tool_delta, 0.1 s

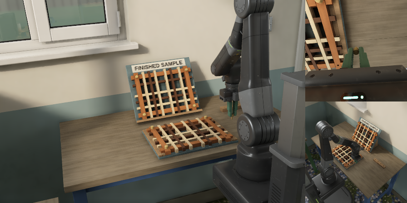R 331 592 1308, 1 100 1, 96 -1 29, 13. Base. Camera 1481, -2 36 93, 100 6 0

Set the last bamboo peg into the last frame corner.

R454457503501499500487 B500500500
